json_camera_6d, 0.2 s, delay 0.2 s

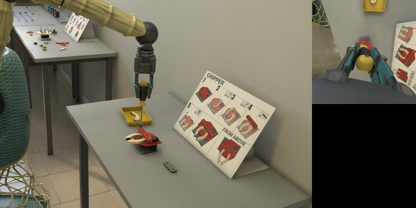R -50 -48 1401, -7 91 41, 100 3 9, 31. Base. Camera 769, 7 -91 -41
{"arm": {"position": [-0.050, -0.048, 1.401], "rotation": [-0.067, -0.419, 0.906, 0.996, 0.031, 0.088], "gripper": 0.031}, "base": [0.000, 0.000, 0.000]}

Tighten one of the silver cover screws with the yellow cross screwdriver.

{"arm": {"position": [-0.050, -0.056, 1.400], "rotation": [-0.197, -0.418, 0.887, 0.978, -0.023, 0.207], "gripper": 0.000}, "base": [0.000, 0.000, 0.000]}
